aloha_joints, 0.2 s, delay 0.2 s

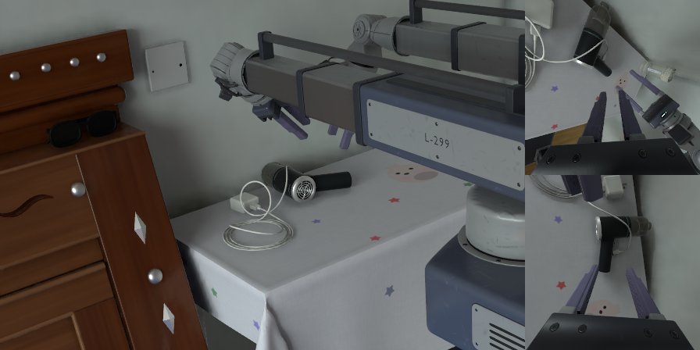R joints 2 134 134 13 -74 101, 785 -141 122, 28 20 -94, 94 -27 22, 52. L joints -3 131 151 44 -81 -151, 760 -31 176, 12 -69 -71, 45 -60 66, 22. Torso joints 555. Camera -533 888 678, 79 -50 -35, -56 -82 -10
[-0.054, 0.131, 0.151, 0.766, -1.415, -2.631, 0.27, 0.030, 0.134, 0.134, 0.224, -1.291, 1.757, 0.65, 0.555]

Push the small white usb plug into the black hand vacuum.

[-0.056, 0.131, 0.151, 0.757, -1.414, -2.627, 0.27, 0.028, 0.135, 0.135, 0.218, -1.297, 1.760, 0.65, 0.562]
